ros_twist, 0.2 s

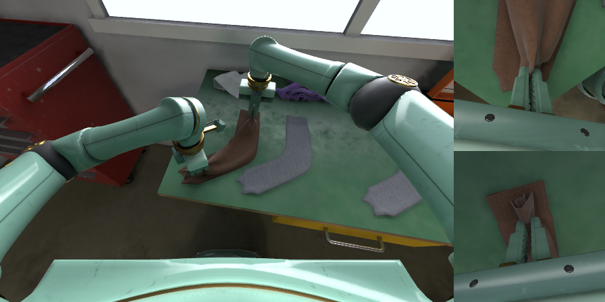R 621 -97 841, -1 0 -100, -19 -98 0, 7. L 392 87 841, 0 0 -100, -92 -39 0, 4. Base. Head 0 57. Camera 170 0 1279, 54 0 -84, 0 -100 0

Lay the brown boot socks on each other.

right_twist: {linear: {x: 0.021, y: 0.024, z: -0.053}, angular: {x: 0.00, y: 0.00, z: 0.00}}
right_gripper: {position: 0.008}
left_twist: {linear: {x: 0.025, y: 0.028, z: -0.051}, angular: {x: 0.00, y: 0.00, z: 0.00}}
left_gripper: {position: 0.001}
cmd_vel: {linear: {x: 0.000, y: 0.000}, angular: {z: 0.00}}
head: {pan: 0.00, tilt: 0.00}
